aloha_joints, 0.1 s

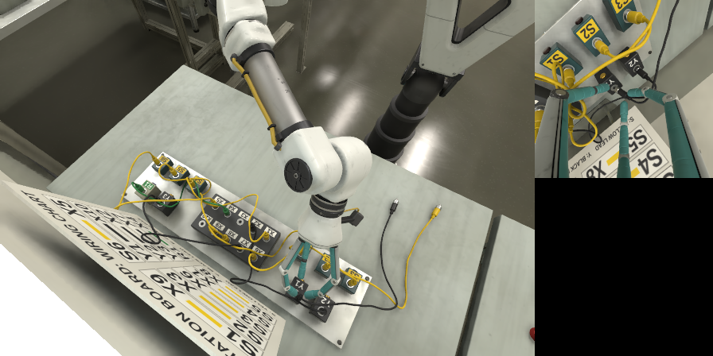R joints 98 39 -108 92 -115 51 -132, 706 -104 98, 58 12 -80, 76 27 59, 32, tips 0 -37 200, 13 7 200, -13 8 200. Torso joints 388. Base. Camera 771 -139 688, -40 -22 -89, -46 89 -2
[1.713, 0.674, -1.877, 1.610, -2.011, 0.897, -2.308, 0.19, 0.000, -0.037, 0.200, 0.013, 0.007, 0.200, -0.013, 0.008, 0.200, 0.388, 0.000, 0.000, 0.000]

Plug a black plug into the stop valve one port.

[1.709, 0.664, -1.874, 1.584, -1.997, 0.890, -2.330, 0.19, 0.000, -0.038, 0.200, 0.013, 0.008, 0.200, -0.014, 0.008, 0.200, 0.388, 0.000, 0.000, 0.000]
